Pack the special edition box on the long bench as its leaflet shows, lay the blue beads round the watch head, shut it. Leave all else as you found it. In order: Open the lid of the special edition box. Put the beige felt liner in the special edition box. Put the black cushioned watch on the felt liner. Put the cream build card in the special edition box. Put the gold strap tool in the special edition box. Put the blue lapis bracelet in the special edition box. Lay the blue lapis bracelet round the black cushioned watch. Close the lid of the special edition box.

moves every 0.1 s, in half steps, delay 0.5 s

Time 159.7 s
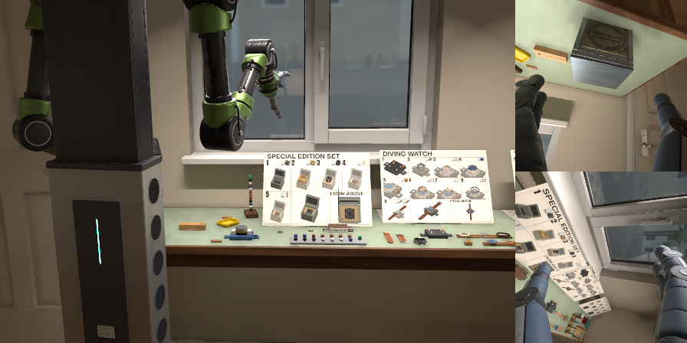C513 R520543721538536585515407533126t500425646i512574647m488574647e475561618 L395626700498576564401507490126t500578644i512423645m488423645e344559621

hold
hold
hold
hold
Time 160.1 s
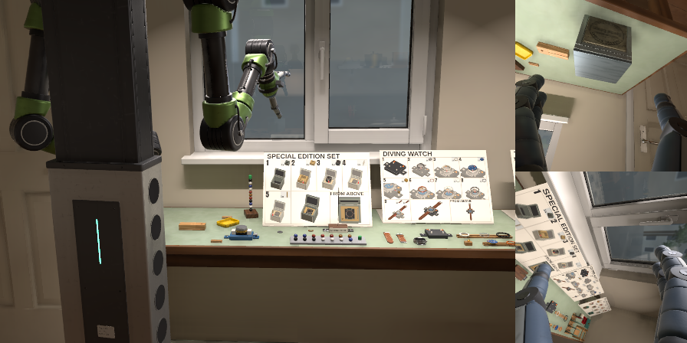C513 R520543721538536585515407533126t500425646i512574647m488574647e475561618 L395621699498576564401506490126t500578644i512423645m488423645e342558620

hold
hold
hold
hold
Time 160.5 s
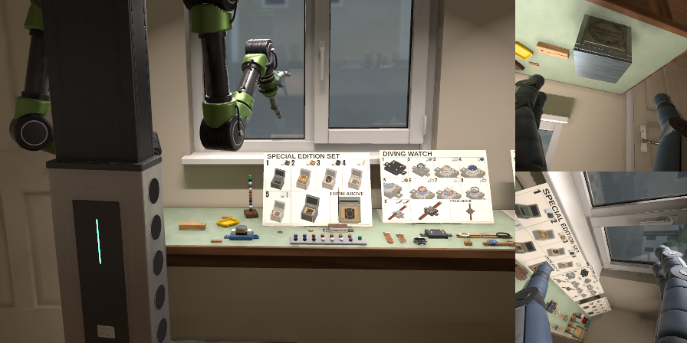C513 R520543721538536585515407533126t500425646i512574647m488574647e475561618 L395621699498576564401506490126t500578644i512423645m488423645e342558620

hold
hold
hold
hold
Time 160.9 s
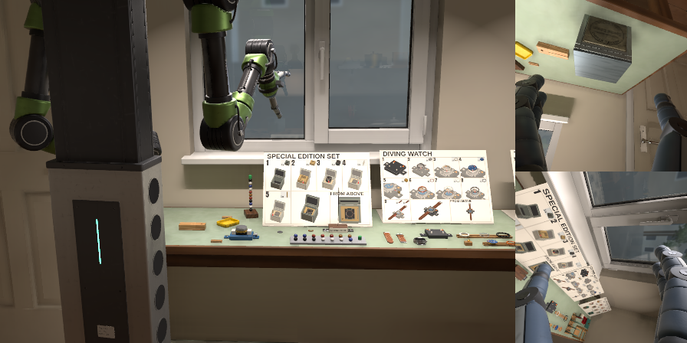C513 R520543721538536585515407533126t500425646i512574647m488574647e475561618 L395621699498576565401506490126t500578644i512423645m488423645e342558620

done
